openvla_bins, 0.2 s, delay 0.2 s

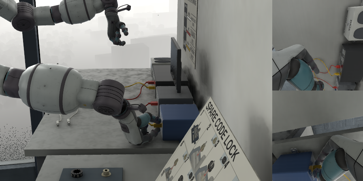R 66 116 1309, 68 -9 73, -18 94 28, 0, tips 20 45 152, 24 75 155, 8 56 79. L -58 -255 1902, 43 44 -79, 30 -89 -33, 13, tips 21 -35 153, 23 -81 155, 8 -55 93. Base. Camera 556, -1 -95 -31

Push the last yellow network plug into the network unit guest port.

127 127 128 128 128 128 11 128 123 128 127 133 128 128 128 129 128 128 128 128 128 128 27 128 128 128 128 128 128 128 128 128 128 128 128
